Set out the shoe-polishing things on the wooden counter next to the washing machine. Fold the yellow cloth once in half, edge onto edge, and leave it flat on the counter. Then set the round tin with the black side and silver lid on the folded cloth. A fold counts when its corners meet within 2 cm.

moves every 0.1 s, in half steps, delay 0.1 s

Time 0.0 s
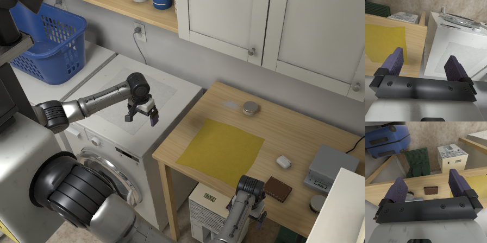C549 R538808402500600500417500555094e498748332 L447790505500600500417500555094e373745469

hold
E494510
E479535
E460565
E447586
E448586
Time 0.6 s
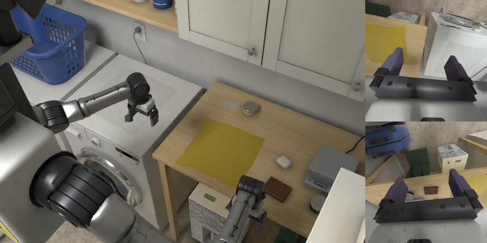C549 R538808402500600500417500555094e499748332 L447790505500600500417500555094e373745469

E462563
hold
hold
hold
hold
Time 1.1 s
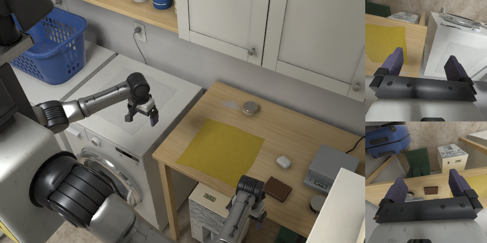C549 R538808402500600500417500555094e498748332 L447790505500600500417500555094e373745469

hold
hold
R492490514500474500464 L501500479500524500464
R482480526500448500500 L502500457500548500500
R479474532500436500500 L504500446500560500500
R479474532500436500500 L504500446500560500500
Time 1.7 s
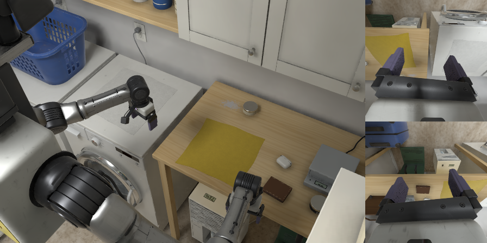C549 R536806405500600500406500534088e500747332 L447790499500600500431500572086e372746468

R480476533500436500500 L504500446500560500500
R479476534500434500500 L502502445499558502500
R479476532500434500500 L503500448499558502500
R479474532500436500500 L503500448500560500500
R478474533499436502500 L504500446498560499500
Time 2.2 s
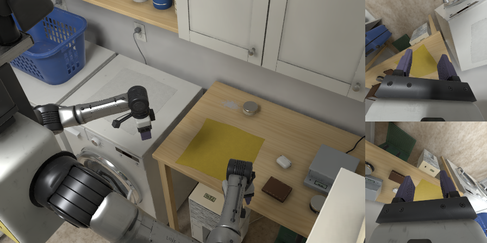C549 R531799413500600500403500476058e505743336 L448790486500600500477500597058e369748468

R478474533499436502500 L504500446498558499500
R479474532500436500500 L504498446500558500500
R479476532500436500500 L503500448500560500500
R479476532500436500500 L503500448500560500500
R481476531502440501500 L503500453500554500500
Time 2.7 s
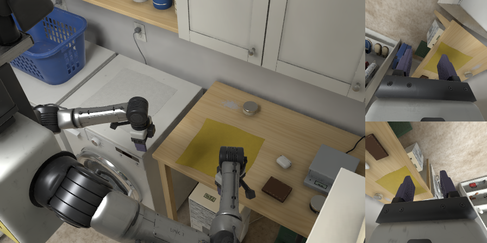C549 R525793422500600499432500427058e509739341 L449790472500600500531500595058e367748468

R489484519502462501500 L502500469499534502500
R496496507500486500500
R499500502 L501500498
hold
hold
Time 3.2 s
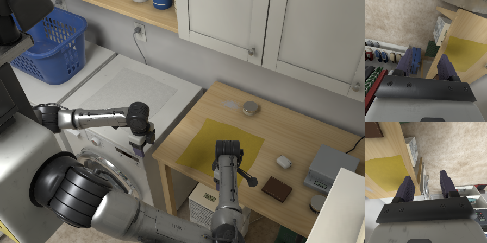C549 R523790425500600500450500413058e511737344 L449790466499600500550500587058e368747469

Re483520501
Re465538504
Re456546506
Re456544511
Re455542513 L500500500
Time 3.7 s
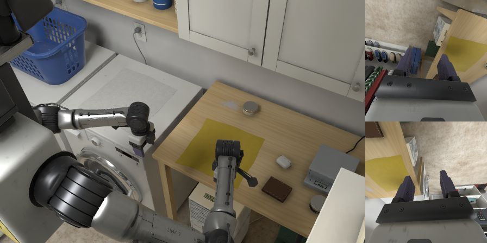C549 R523790425500600500450500413058e506743345 L449790466499600500549500587058e368747469

Re456538515
hold
hold
hold
hold
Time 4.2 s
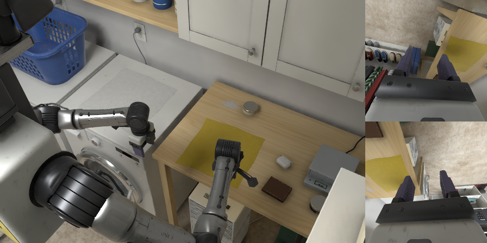C549 R523790425500600500450500413058e498750347 L449790466500600500549500587058e368747469

hold
R500500500e487510506
Re468524514
Re455532520
Re453530523
Re459526522
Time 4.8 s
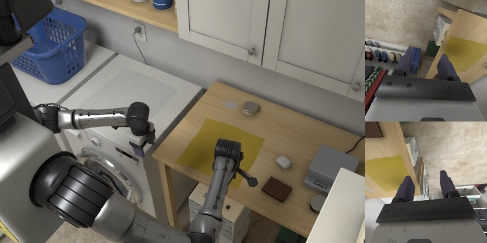C549 R523790425500600500450500413058e493754350 L449790466499600500549500587058e368747469

hold
hold
hold
hold
hold
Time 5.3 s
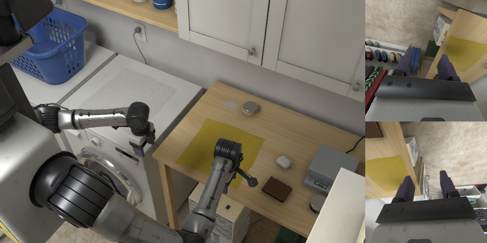C549 R523790425500600500450500413058e487757352 L449790466500600500549500587058e368748469

R500504500 L500504500
R500512500e496514502 L500512500e498510503
R500526500e496528502 L498526499e498524503
R498538499e499540502 L498538499e498538503
R500548500e500544500 L500548500e498544499
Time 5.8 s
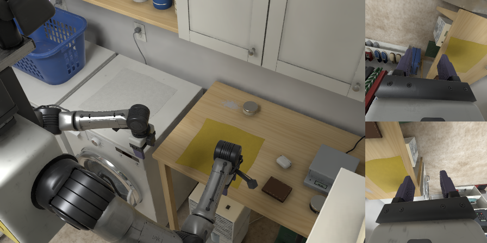C549 R523794425500600500450500413058e487760353 L449794466499600500549500587058e368750469

R500554500e498546499 L502554501e499546497
R500554500e498544499 L500552500e499546497
R500548500e500544500 L500546500e498544499
R500542500e500544500 L500544500e497544501
R500542500e500544500 L500544500e499544502
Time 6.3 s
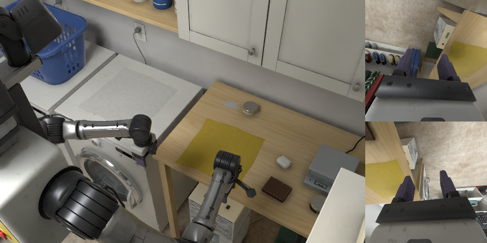C549 R523807425500600500450500413058e487771353 L449807466500600500549500587058e368761469

R500544500e500544500 L500544500e497544501
R500542500e500544500 L500540500e499544502
R500542500e500544500 L500542500e498544499
R500542500e500542500 L500544500e498544499
R500542500e500542500 L500542500e500542500
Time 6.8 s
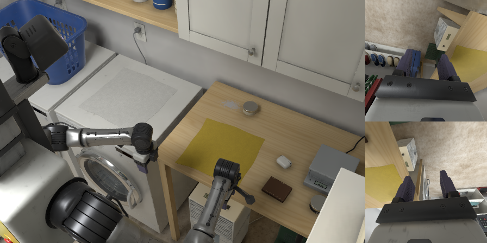C549 R523818425500600500450500413058e487783353 L449818466500600500549500587058e368773469

R500540500e500542500 L500540500e499542502
R500542500e500542500 L500542500e499542502
R500542500e500542500 L500542500e499542502
R500538500e502542501 L500536500e499542502
R500526500e503538502 L500526500e499538502
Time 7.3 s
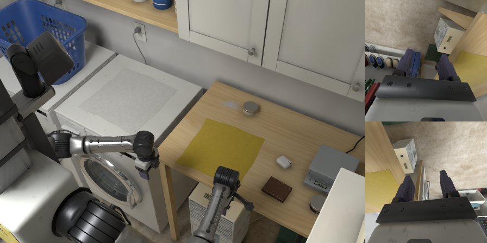C549 R523829425500600500450500413058e487794353 L449829466499600500549500587058e368784469

R500512500e502522501 L502514501e499522502
hold
hold
hold
hold
hold
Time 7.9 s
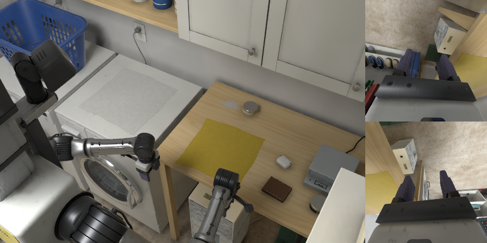C549 R523832425500600500450500413058e487799353 L449832466500600500549500587058e368788469

B504500500
B513500500
B525500500
B537500500
B548500500
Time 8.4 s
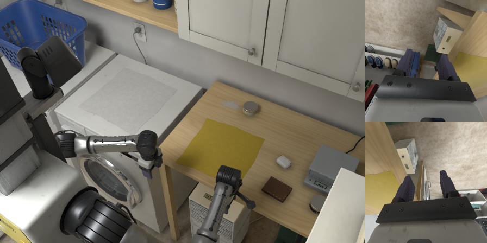C549 R525832428500600500450500413058e490799357 L452832470500600500549500587058e371789473

B557500500
B563500500
B567500500
B568500500
B568500500
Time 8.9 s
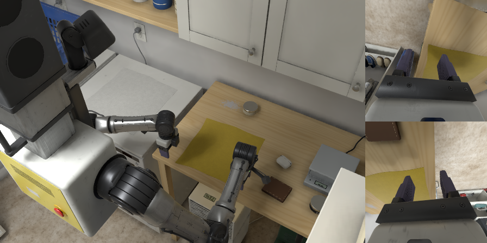C549 R543832456500600500450500413058e506799381 L470832498500600500549500587058e387789498

B565500500
B560500501
B552500501
L497500498500502500500 B543500500
L498502496 B532500500
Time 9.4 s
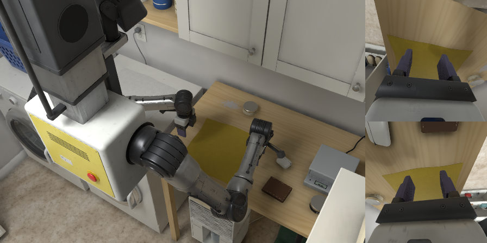C549 R561832483500600500450500413058e524799408 L488832524500600500549500587058e405789525

L498502496 B521500500
hold
hold
hold
hold
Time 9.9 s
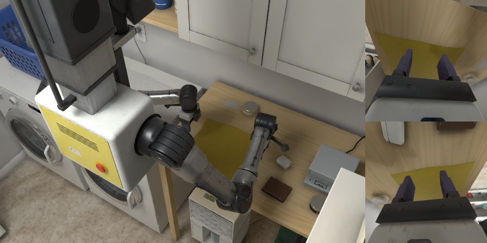C549 R565832488500600500450500413058e529799416 L491832530500600500550500587058e410788533

hold
hold
hold
R483522509 L512522491
R465544519 L526546483
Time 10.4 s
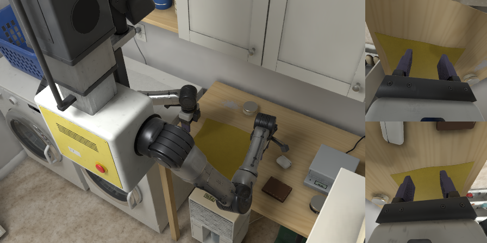C549 R565832489500600500450500413058e529799416 L491832530500600500550500587058e410788533

R450564526 L536566475
R448570527 L537572473
R458570524 L531570479
R470566515 L520562486
R484552507 L510550495
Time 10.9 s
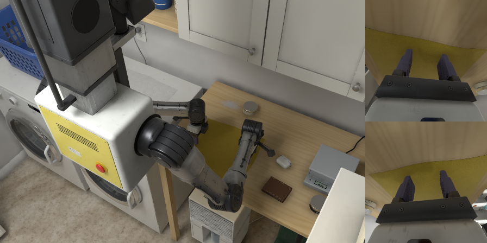C549 R553849495500600500450500413058e522803419 L500849524499600500550501587058e419791525

R495538501 L505536499
R502520501 L503518499
L500506500
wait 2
R498506499500500500490 L497506501500500500490
R498506499500500500490 L497506501500500500490
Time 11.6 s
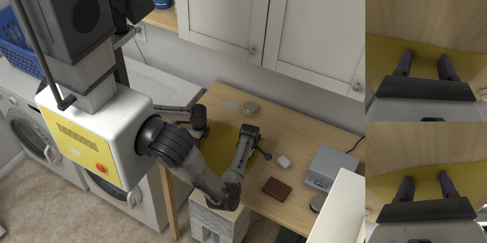C549 R552855495500600500450500413058e520803420 L501855524500600500550500587058e421791522

R498506499500500500490 L497506501500500500490
R498506499502500501490
R497506498501500503490 L497506498500498500490
R498506496499500502490 L497506498500498500490
R499506497500500500490 L497506498498500499490
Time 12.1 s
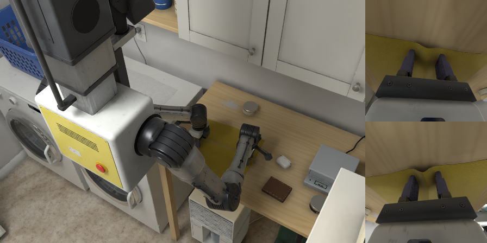C549 R552855496500600500450500413039e520803420 L501855524500600500550500587048e421791522

R498506496500500500490 L497506498498500499490
R498506496500500500490 L496506500500500500490
R497506498500500500490 L496506500500500500490
R497506498500500500490 L496506500500500500490
R497506498499500502493 L496506500500500500490
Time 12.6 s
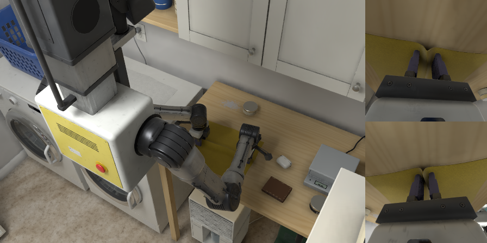C549 R552855496501600500450500413014e520803420 L501855524500600500550500587029e421791522

R498506496499500502495 L496506500500500500490
L496506500500500500490
L496506500500500500493
hold
R498506499 L496506500499500502495
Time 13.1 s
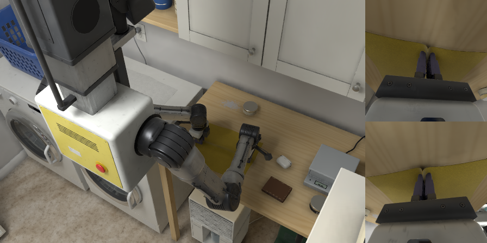C549 R552855495500600500450500413003e520803420 L501855524500600500550500587007e421791522

hold
hold
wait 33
R501484503 L498484503
R505460508e503498507 L502460508
R511436516 L507436519
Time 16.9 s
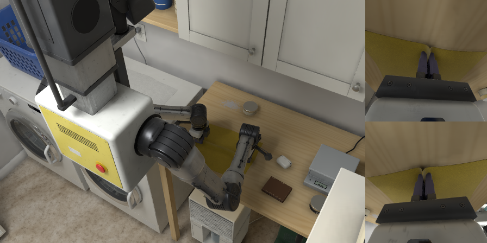C549 R552854495500600499450499413003e520803421 L501854524500600500550500587003e421791522

R514424523 L512424523
R518420527 L514420527
R520420529 L517420529
R521422531 L519422535
R520424533 L519426535
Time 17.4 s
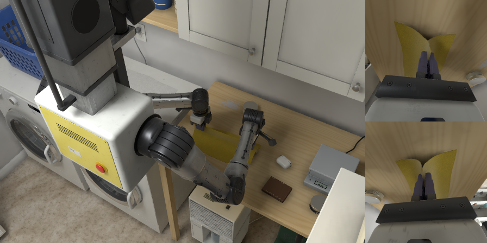C549 R556835501500600500450500413003e525800426 L504835530500600500550500587003e422786528

R519434530500500500500 L516434531
R517448526 L514448527
R511470513 L507470516
L501490505
hold
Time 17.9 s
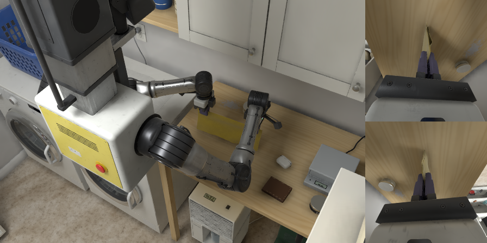C549 R560820508500600500450500413003e530795435 L508820537500600500550500587003e427779533

hold
hold
hold
hold
hold
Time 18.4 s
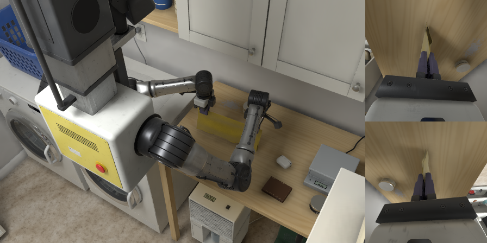C549 R560820508500600500450500413003e530795435 L508820537500600500550500587003e427779534

R489510479507500497500e483518471 L488510481507500497500
R478520459514500492500 L475520459514500492500
R468534441519500488500 L463534441521500489500
R466538440523500486500 L463540441524498487500
R470542442526500483500 L468542445526500483500
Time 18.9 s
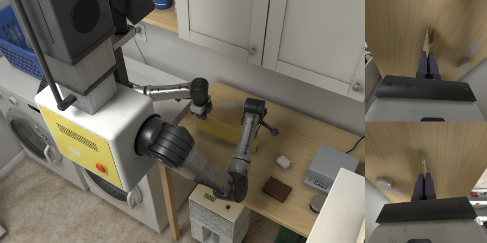C549 R556823502504600508451509413003e526800424 L504823530505600508550490586003e421784532

R469548444529500483500 L468548445529500483500
R469556446529500483500e435520391 L468556448529500483500
R474560450529500483500e431514398 L472560450531500484500
R476562455532500482500 L473560456531500484500
R476560455532500482500 L475562457529500483500
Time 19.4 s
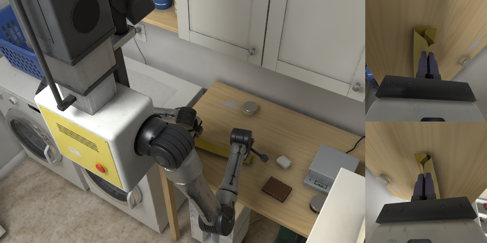C549 R548836488518593532454537419003e511806397 L496835517519593533546462580003e409794525

R474558454526500483500 L475558457528500484500
R474552454523500486500 L473552456524500487500e480522467
R477540456519500488500 L475540459518500490500e484518472
R481528463514500492500 L480530464511500493500e488514477
R488516477 L487516478508500495500
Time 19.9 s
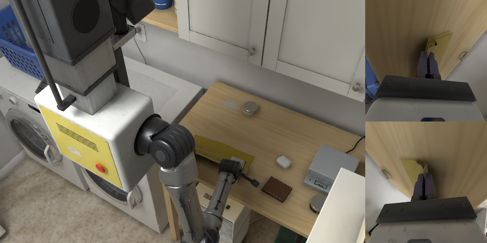C549 R542849477530580552461560430003e497804377 L490849505530580552539440570003e403800517

L495506492
hold
hold
hold
R495500492 L494500494
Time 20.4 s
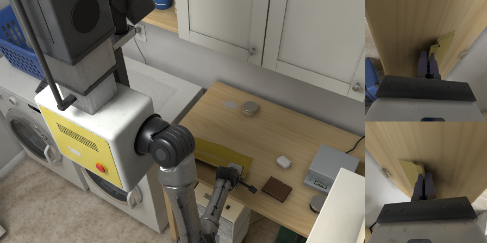C549 R540851474531578555461563432003e494803374 L488851502532578555538437568003e402802515

R492500486 L491500488
R490502482 L489502484
R491502483 L490502485
R496500491 L494500491
hold
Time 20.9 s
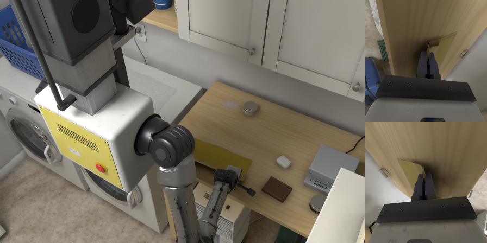C549 R538851471531578555461563432003e493802371 L487851499532578554538437568003e401802513

hold
hold
R499500497500500500540 L498500499501500503540
R499500495500500500540 L498500496499500502540
R498496492498500499540 L497498493499500502540
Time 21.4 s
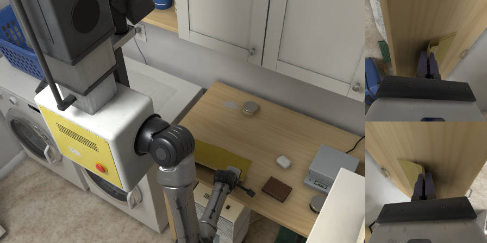C549 R538851470531578555461563432003e492802370 L486851499531578555539437568003e401803513

R495494492497500501540 L494494491497500501540
R492490490495500504540 L494490487496500502540
R492484486492500505540 L492484486492500505540
R493470484487500506540e505498496 L493470484487500506540
R492458486482500510540 L492458486482500510540
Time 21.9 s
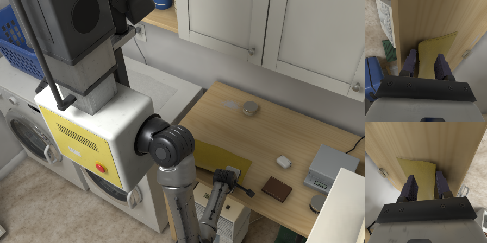C549 R536848467529581551460559430048e493801368 L484848496529581551540441570047e400803513

R494450491476502516540 L494452491477500514540
R500448493471502517533 L497450498471500517533
R509448494470504519500 L488448509468500518500
R519450493473508518500 L474446524468500518500
R525456489482520515500 L454450542468500518500
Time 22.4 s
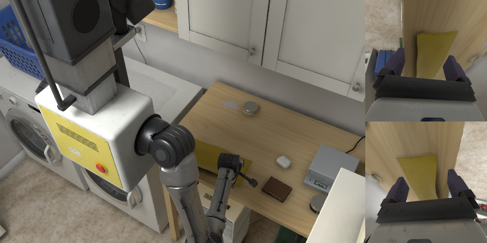C549 R536835464518594531452535420093e501801372 L482835495517594530547466581092e401802516

R531464488491530511500e507510527 L441456555470500519500
R534470486497536510500e494510525 L433462560473500518500
R541472483498538508500e500508523 L437466558475500515500e450476547
R553472478499538506500e509506520 L450472547479498511500e460470551
R561474476499538506500e515504521 L464478537486498508500e472468551
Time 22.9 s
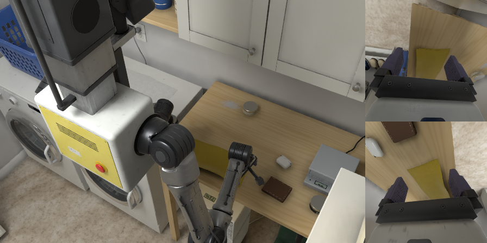C549 R544827461515597521431525433094e504803379 L468825508504600507550492586094e389797526

R563480473498538508500e517502522 L479488523492500505500e486472538
R560486473498536508500e517502522 L490496508e494482525
R558492474498536508500e514504523 L497500501
R558496474498538508500
R560498473498538508500
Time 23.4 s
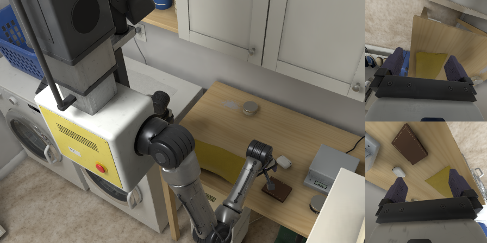C549 R561822454514598513409518462094e508804385 L463822513500600500550500587094e385791535

R567498470499538506500
R571498471499536506500 L500500500
R572500469496536507500
R572500469496538507500
R570500470499538506500
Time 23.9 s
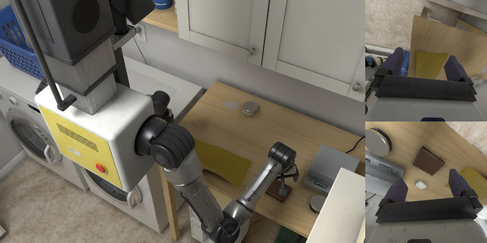C549 R577822447511599508401512491094e516803391 L463822513500600500550500587094e385791535

R570500470499538506500e535490531
R570500470498536508500e538488530
R571500471498536508500e543484529
R570500470498538508500
R560502473499538506500
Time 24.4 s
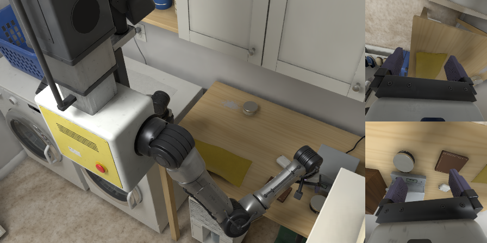C549 R597823438505600503404504528094e526800398 L463822513500600500550500587094e385791535

R553506478497536505500
R547514480497534505500
R550526479497530505500
R547548480498518503500
R543568484
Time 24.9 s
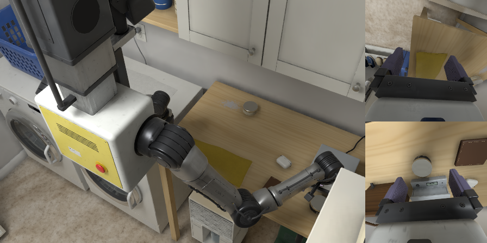C549 R611827432500600500416500555094e535795404 L463822513500600500550500587094e385791535

R526570488
R514556492
R505534499
R502514501
hold
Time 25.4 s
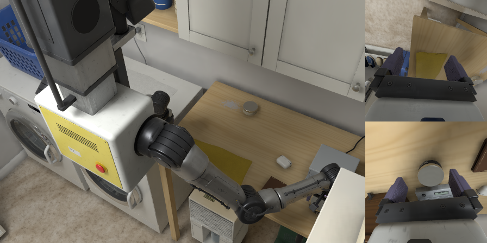C549 R616840430499600500417500556094e539792406 L463822513500600500550500587094e385791535

hold
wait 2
R500514516
R499530529
R500546528
R500550512
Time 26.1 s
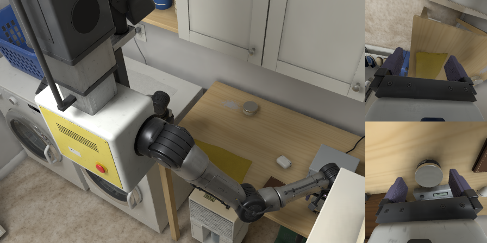C549 R616842432500600500417500555094e539793408 L463822513500600500550500587094e385791535

R501546503
R500536500
R499520502
hold
hold
